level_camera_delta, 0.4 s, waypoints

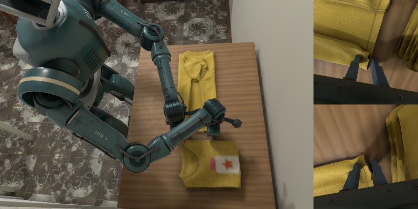R 93 902 312, 4 100 1, -10 2 -99, 27. L -44 901 330, 4 100 4, -9 5 -99, 27. Base. Camera 921, -14 89 44, 99 16 0

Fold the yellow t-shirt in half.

R500505500500500500500 L500505501 B500500500
